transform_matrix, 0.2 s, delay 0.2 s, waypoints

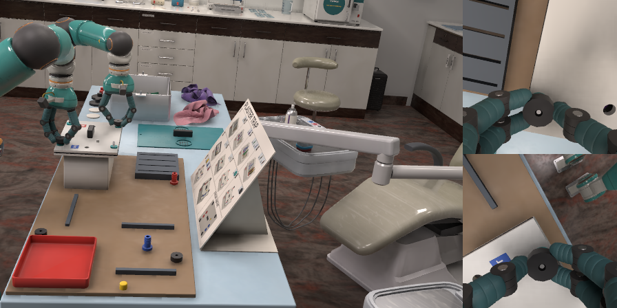R 333 49 151, -1 0 -100, -89 45 0, 16, tips 0 -17 144, 12 16 146, -12 16 146. L 472 220 151, 0 1 -100, -99 -17 0, 15, tips 0 18 145, 12 -15 146, -12 -14 146. Base. Camera 571 -1431 720, 14 92 -37, 99 -11 10
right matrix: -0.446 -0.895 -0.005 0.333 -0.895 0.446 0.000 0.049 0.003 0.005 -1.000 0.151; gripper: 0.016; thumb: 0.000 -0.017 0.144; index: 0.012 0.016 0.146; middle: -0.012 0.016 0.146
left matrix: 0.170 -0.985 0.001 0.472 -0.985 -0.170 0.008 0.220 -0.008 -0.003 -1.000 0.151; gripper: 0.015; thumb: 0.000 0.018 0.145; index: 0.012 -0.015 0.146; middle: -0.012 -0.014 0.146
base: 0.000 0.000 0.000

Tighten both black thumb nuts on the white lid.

right matrix: -0.445 -0.896 -0.004 0.334 -0.896 0.445 0.001 0.051 0.001 0.004 -1.000 0.151; gripper: 0.021; thumb: 0.000 -0.020 0.145; index: 0.012 0.020 0.146; middle: -0.012 0.019 0.146
left matrix: 0.171 -0.985 -0.006 0.470 -0.985 -0.171 0.006 0.219 -0.007 0.005 -1.000 0.151; gripper: 0.020; thumb: 0.000 0.021 0.145; index: 0.012 -0.018 0.147; middle: -0.012 -0.017 0.146
base: 0.000 0.001 0.000
